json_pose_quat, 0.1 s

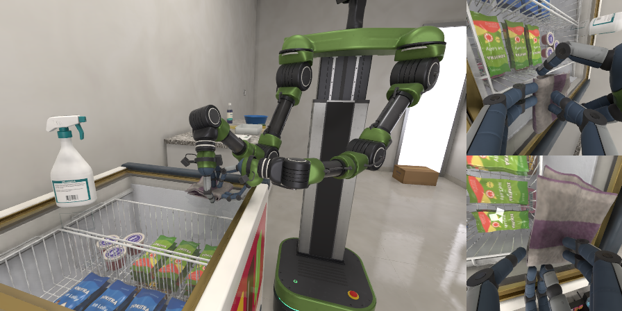R 504 -434 868, -30 7 -95, -95 -15 29, 57, tips 0 -37 145, 12 36 146, -12 36 147. L 507 -400 878, -4 -77 -63, -14 -62 77, 20, tips 0 19 146, 12 -18 146, -12 -18 146. Camera 1123 -187 1163, -93 -27 -25, -29 96 1
{"right": {"position": [0.504, -0.434, 0.868], "rotation": [0.072, 0.745, -0.648, -0.140], "gripper": 0.057, "thumb": [0.000, -0.037, 0.145], "index": [0.012, 0.036, 0.146], "middle": [-0.012, 0.036, 0.147]}, "left": {"position": [0.507, -0.400, 0.878], "rotation": [0.428, 0.901, -0.073, 0.014], "gripper": 0.020, "thumb": [0.000, 0.019, 0.146], "index": [0.012, -0.018, 0.146], "middle": [-0.012, -0.018, 0.146]}}

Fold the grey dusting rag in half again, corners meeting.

{"right": {"position": [0.506, -0.429, 0.868], "rotation": [0.076, 0.762, -0.628, -0.139], "thumb": [0.000, -0.038, 0.145], "index": [0.012, 0.037, 0.146]}}
